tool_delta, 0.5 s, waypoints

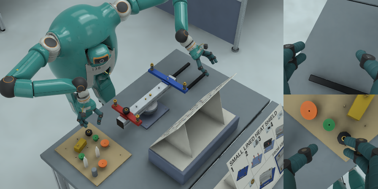R -280 1470 1206, 14 98 -14, -99 14 -1, 46, tips 0 -32 145, 12 31 146, -12 31 147. L 334 1459 1574, 67 67 -33, -46 1 -89, 90, tips 0 54 146, 12 -53 147, -12 -53 146. Base. Camera 1560, -2 73 69, 100 3 0

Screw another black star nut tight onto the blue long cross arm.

R499531534487481461501t500501500i500499500m500499500 L500500500500500500501t500500500i500500500m500500501 B500500500
